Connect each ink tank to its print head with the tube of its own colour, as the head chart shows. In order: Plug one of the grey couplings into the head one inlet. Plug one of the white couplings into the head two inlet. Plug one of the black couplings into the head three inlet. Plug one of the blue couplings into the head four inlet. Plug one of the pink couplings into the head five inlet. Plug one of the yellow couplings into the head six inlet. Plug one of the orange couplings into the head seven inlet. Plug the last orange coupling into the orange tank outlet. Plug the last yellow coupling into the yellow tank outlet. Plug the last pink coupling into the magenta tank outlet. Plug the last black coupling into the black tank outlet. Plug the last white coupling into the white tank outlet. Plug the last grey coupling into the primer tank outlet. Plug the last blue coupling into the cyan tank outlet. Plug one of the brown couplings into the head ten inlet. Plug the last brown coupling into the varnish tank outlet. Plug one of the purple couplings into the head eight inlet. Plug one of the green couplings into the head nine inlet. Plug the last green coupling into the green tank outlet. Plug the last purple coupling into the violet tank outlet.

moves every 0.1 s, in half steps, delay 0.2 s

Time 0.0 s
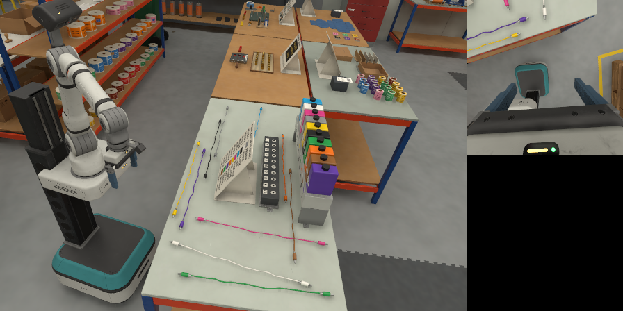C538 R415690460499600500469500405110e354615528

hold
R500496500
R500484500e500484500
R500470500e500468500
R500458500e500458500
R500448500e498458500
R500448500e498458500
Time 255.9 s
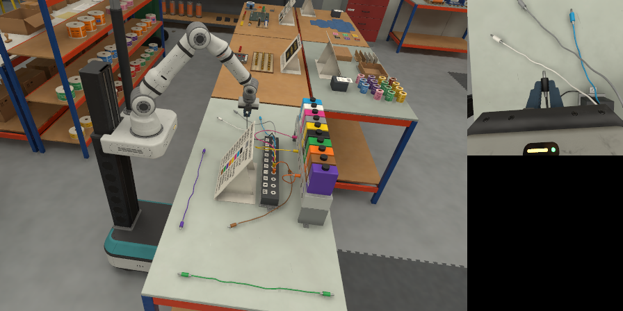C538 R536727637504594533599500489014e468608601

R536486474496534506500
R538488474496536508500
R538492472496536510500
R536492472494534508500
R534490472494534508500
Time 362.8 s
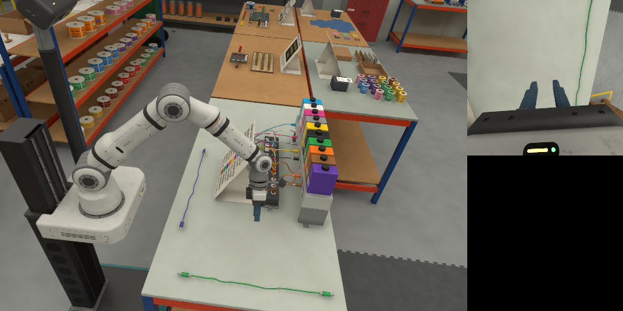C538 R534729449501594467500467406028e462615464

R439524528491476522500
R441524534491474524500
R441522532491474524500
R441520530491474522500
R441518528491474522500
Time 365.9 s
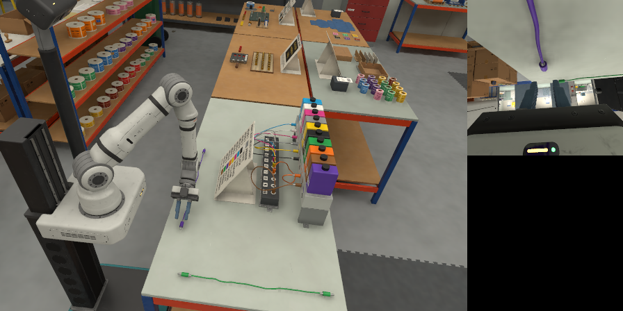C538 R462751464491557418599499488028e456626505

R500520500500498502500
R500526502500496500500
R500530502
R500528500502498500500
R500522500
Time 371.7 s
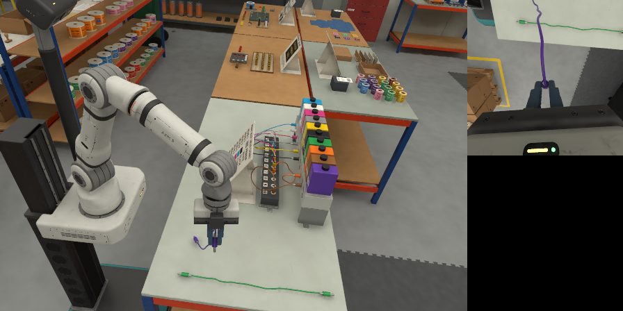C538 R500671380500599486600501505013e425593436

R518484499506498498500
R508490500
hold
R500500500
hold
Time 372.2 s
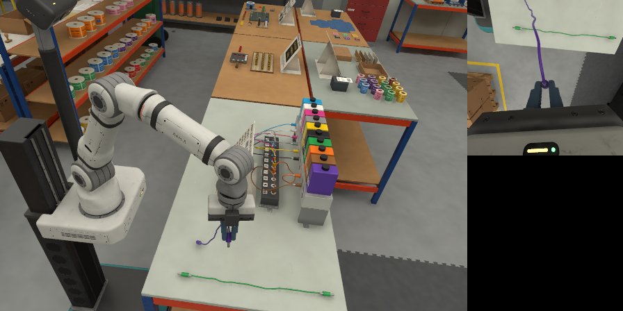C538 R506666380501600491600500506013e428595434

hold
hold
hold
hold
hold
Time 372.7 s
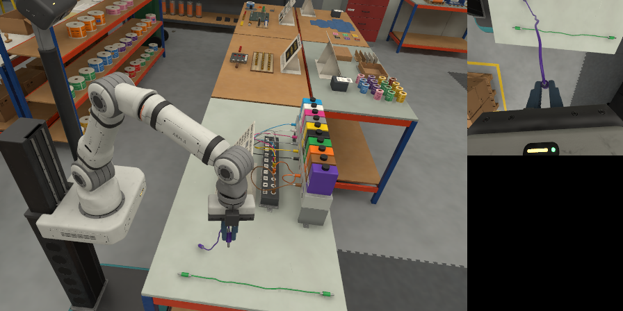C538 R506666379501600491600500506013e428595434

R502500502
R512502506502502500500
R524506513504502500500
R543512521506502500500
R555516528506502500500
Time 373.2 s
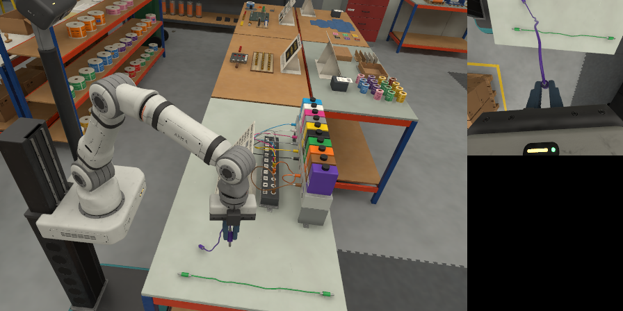C538 R509667381501600493600500505013e430596434

R561520532508504498500
R561522536508504498500
R557522538508504498500
R555522540508502500500
R555522542508502500500
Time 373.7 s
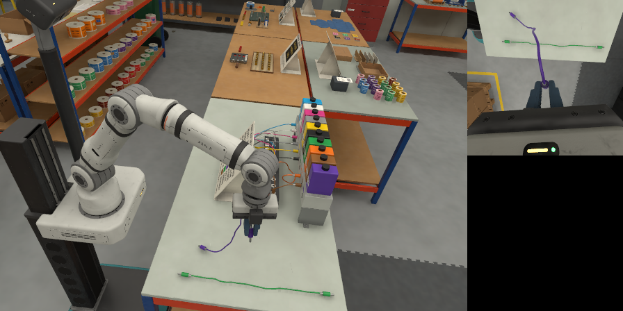C538 R523671388501600498600499503013e440602432

R553524544508504500500
R551526548508504500500
R550526550510502500500
R546526553510502500500
R540526557510502498500
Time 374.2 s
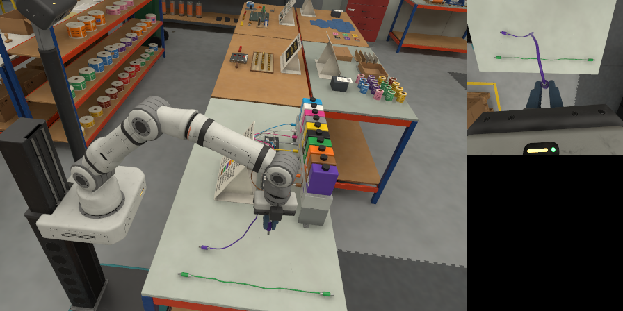C538 R538678400500600506600500500013e451610432

R534524561510502498500
R532522563510504498500
R530522563512504498500
R528522565512502498500
R526520565512502498500
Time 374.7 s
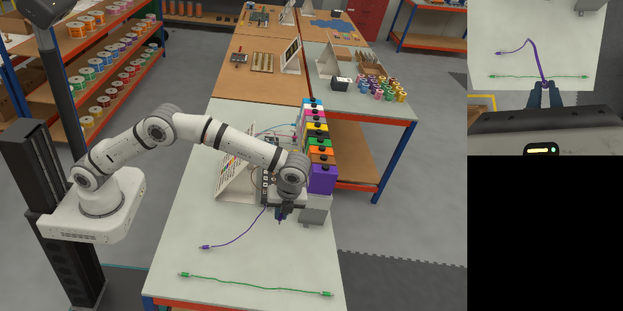C538 R549686418501599516600499497013e460617436

R524520565512504498500
R524522565512504498500
R522522567512504500500
R522520569512502500500
R520522569510502500500
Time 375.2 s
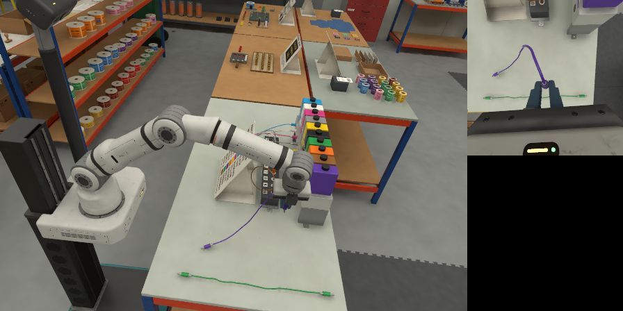C538 R556692436503596527600499494013e465621441

R518522569510502500500
R516522571510502498500
R514522570510502498500
R512522570510502498500
R510522570510502498500
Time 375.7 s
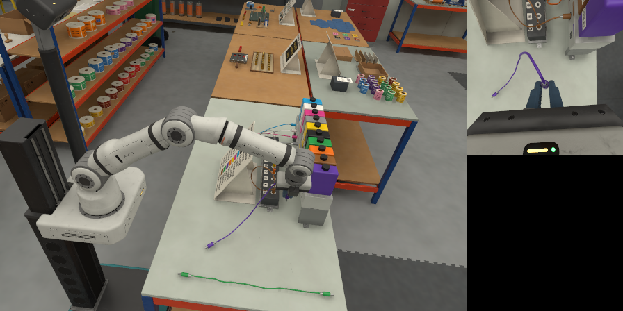C538 R561698455503593535600499492013e469625447

R510522570510502498500
R508522570508502498500
R506522570508502500500
R502522570510502500500
R502520568510502500500
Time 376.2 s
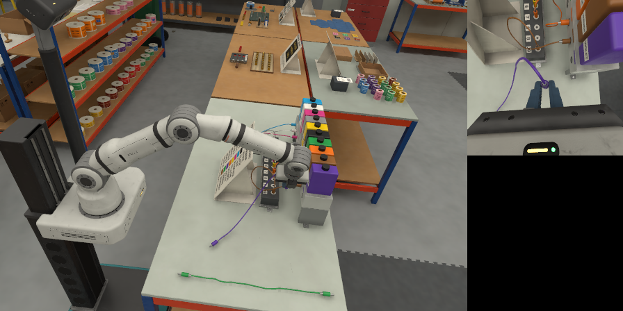C538 R564704474505590543600499490013e471627454

R502518568508502500500
R504518570506502498500
R506516572506500498500
R508514572506500500500
R508512572506500500500
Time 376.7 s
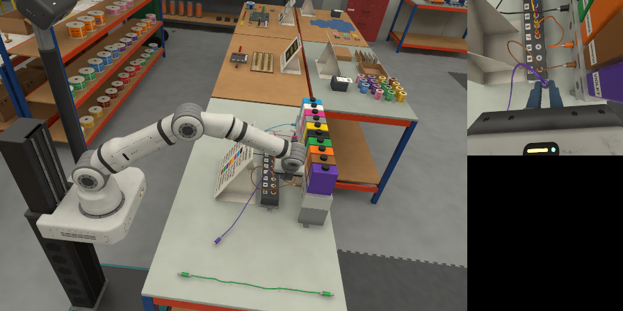C538 R565709493506587549599499489013e473630462

R508512574504500498500
R506512574504500498500
R504514570506500500500
R502522566506500500500
R504530562506500498500
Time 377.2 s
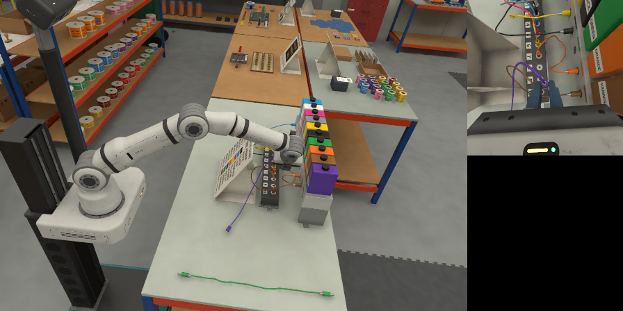C538 R568713513506585553599500489013e476636470

R504540554506500498500
R503548544506500500500
R501558532
R495564522
R488564516502502498500
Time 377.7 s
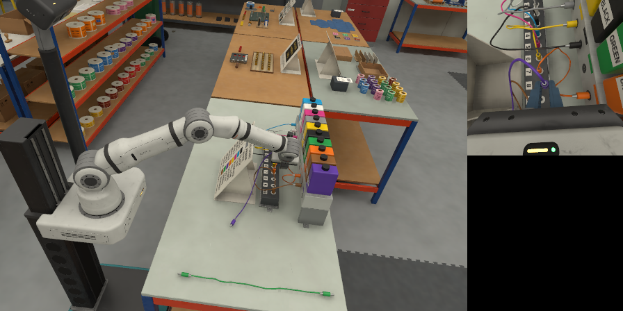C538 R569725526506582556599500489013e479644476

R482562509
R480546503500500500500
R482530501
R490512500
hold
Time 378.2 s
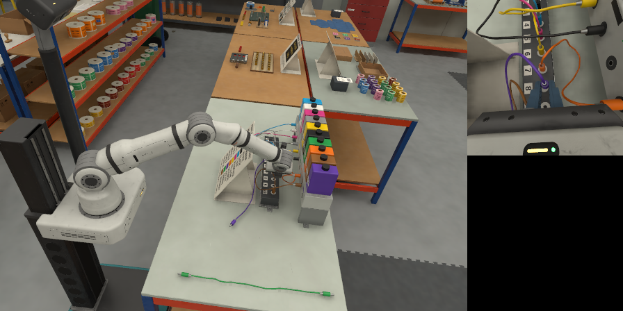C538 R565739529507582557599500489013e480647478

hold
R500500500
hold
R500502500
R500506500
R500508498
R500506498
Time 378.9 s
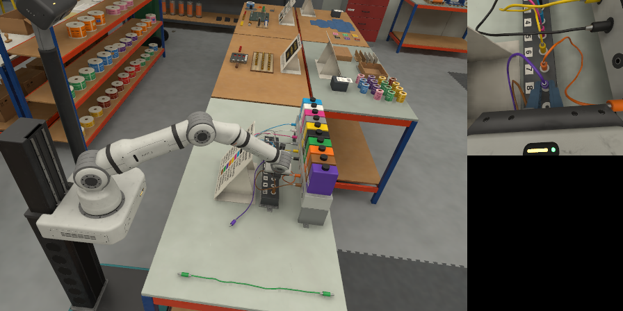C538 R564740529507582557599500489013e480648478

R500506500
R498504500
R498504500
R500504500
R500506500
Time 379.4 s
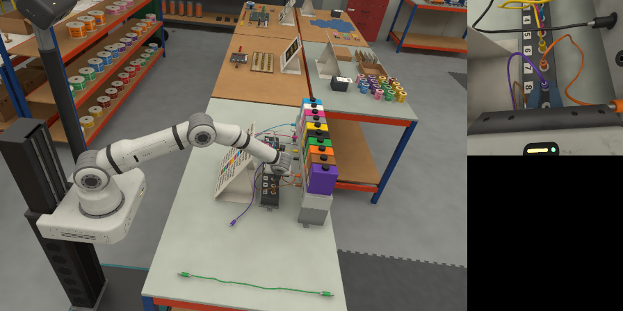C538 R564742529507582557599500489013e481649478

R500506500
R498506500
R500506498
R500508498
R500508498
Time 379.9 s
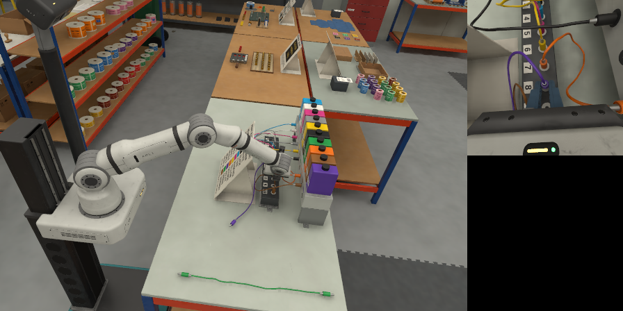C538 R564743529507582557599500489013e481650478

R500510498
R500508498
R500508498
R500510498
R500512498
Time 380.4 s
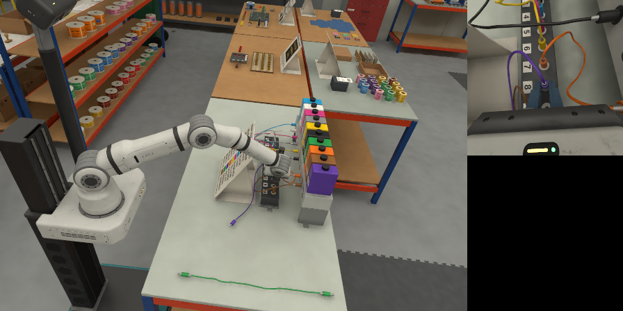C538 R564744529507582558599500489013e481650478

R500516498
R500516498
R500518498
hold
hold
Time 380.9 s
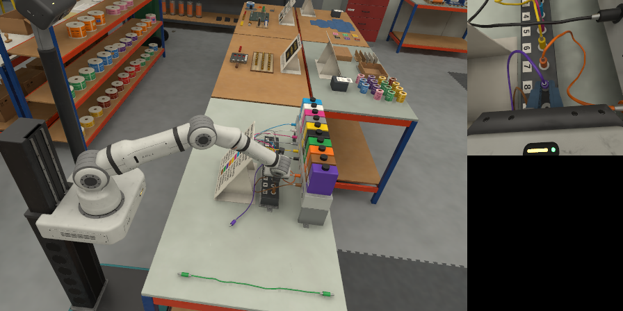C538 R564745529507581558599500489013e482651478

hold
R500506498
R500504498
R500500498
R500498498
hold
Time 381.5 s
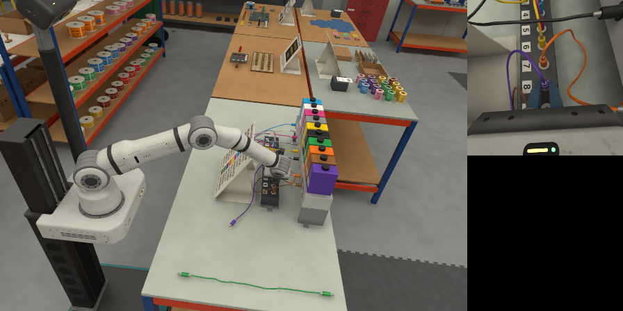C538 R564746529507582557599500489013e482651478

R500496498
hold
hold
R500496498500500500515
R500496498500500500514
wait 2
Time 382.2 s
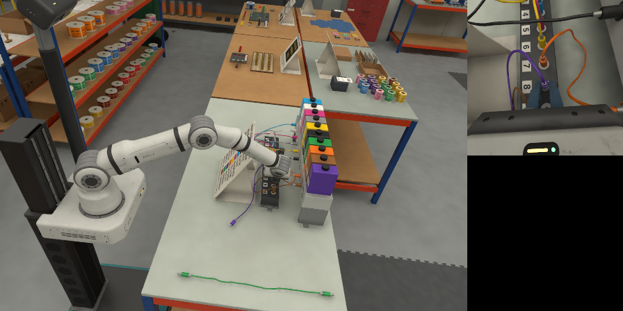C538 R564746529506582557599500489018e482651479

hold
hold
R500490496
R500476490
R501454482
R503436476
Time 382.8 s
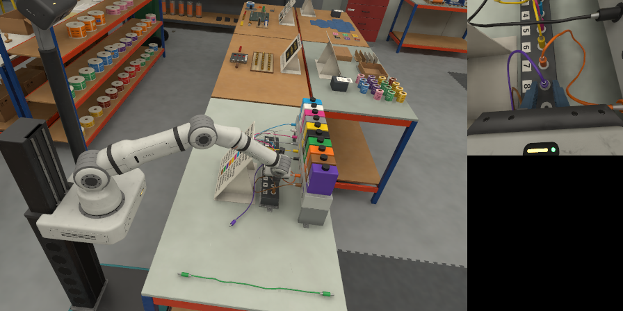C538 R564743528506582557599500489027e481649478

R503424470
R503422464
R502432448
R498448434
R494466420500500500500
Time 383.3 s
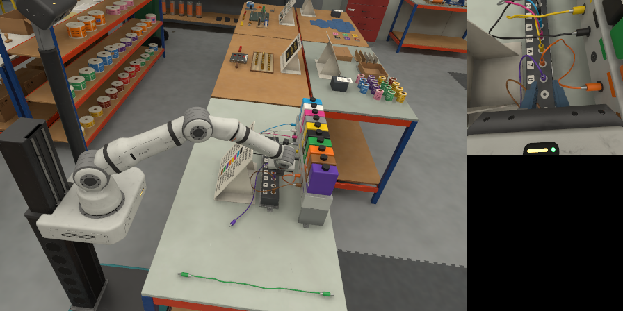C538 R565725518507582557599500489027e477638472

R491478410
R485486407498502502500
R481494411498504504500
R476502419496508510500
R472512425494514516500
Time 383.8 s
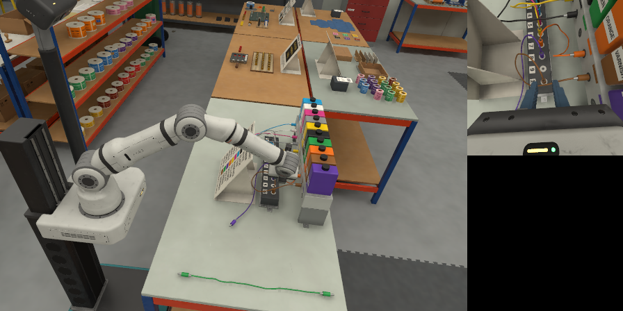C538 R562719495507582556599501487027e474630460

R470518429489520520500
R468522431487522524500
R466524433487524524500
R464524435487526524500
R460518435487526524500
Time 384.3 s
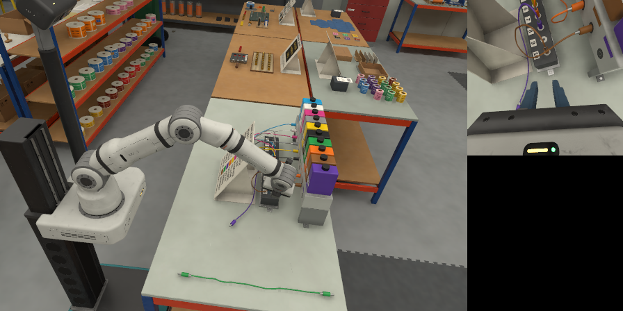C538 R554723477501587549594515471027e472628454

R460516437487524524500
R460518439487524522500
R460518439487524522500
R456516441485524522500
R452516440485524524500
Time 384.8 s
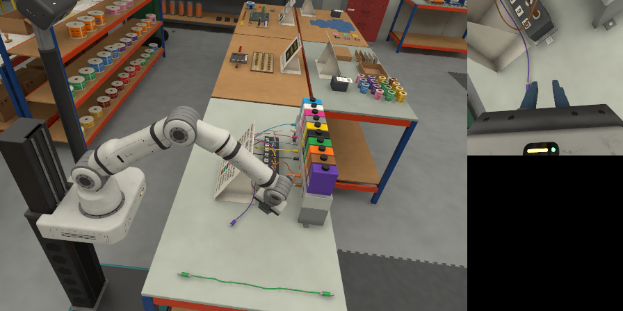C538 R542729458492592539578530445027e469625447

R448518444485522526500
R446520446487520526500
R441522452487520528500
R439522454487518528500
R441520458487516528500
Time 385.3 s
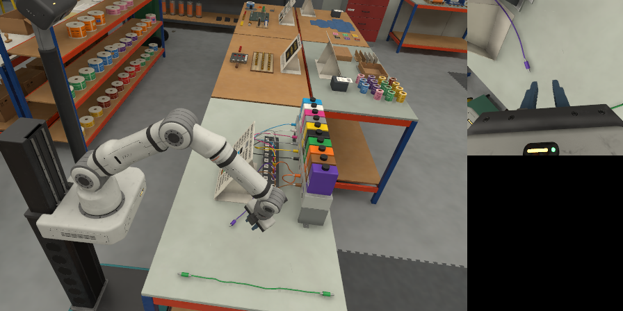C538 R527734444477592531556538426027e468625441

R441518458485516528500
R437516458485516530500
R437516458483516529500
R437514458483516527500
R437510460483516527500
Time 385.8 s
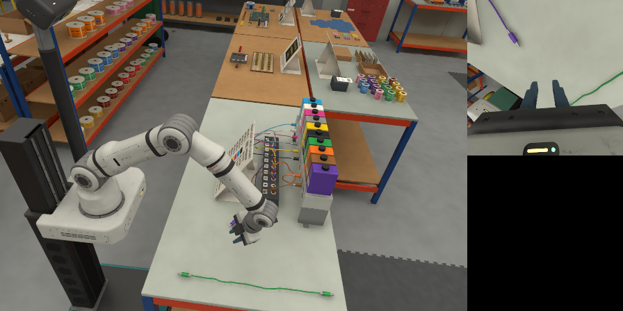C538 R511739432458587524533540414027e468627437

R439506462481516527500
R439504462481514527500
R439502462481514527500
R439500462479514525500
R439498462479512525500
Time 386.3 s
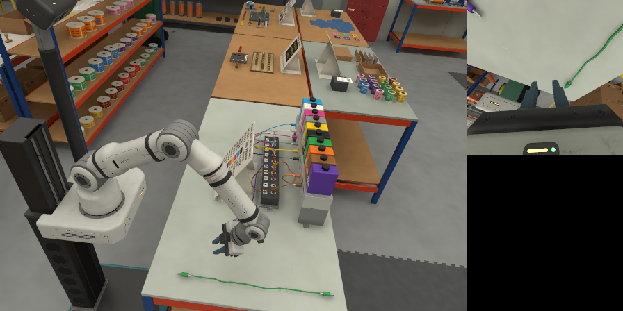C538 R494741422440578518510530405027e468628432

R439496462479512527500
R439496462477512527500
R441496464475512525500
R449506468479508521500
R459518475483506517500
